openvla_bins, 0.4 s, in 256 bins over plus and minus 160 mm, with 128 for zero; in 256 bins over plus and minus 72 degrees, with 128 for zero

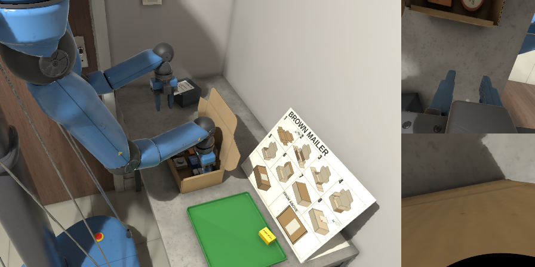R 14 141 1209, 1 72 70, 37 64 -67, 42. L -145 -109 1271, -6 79 62, -92 19 -34, 40. Base. Camera 1726, 9 -74 -66

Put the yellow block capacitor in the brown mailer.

130 100 99 128 128 128 187 128 128 128 128 128 128 109 128 128 128
